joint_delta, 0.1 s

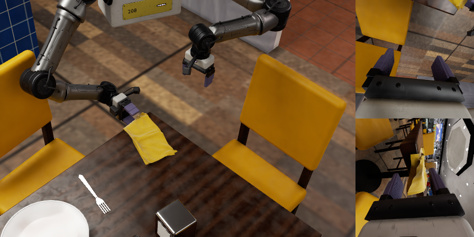R joints 40 45 -121 116 -70 -81 28, 320 -153 737, 94 34 -10, 9 4 99, 62. L joints 86 28 -89 117 86 -91 25, 421 61 971, 0 0 -100, -90 -44 0, 88. Torso joints 306. Base. Camera 1572 -628 2103, -62 33 -71, 42 90 6

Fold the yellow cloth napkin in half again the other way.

R506494509495513510498500
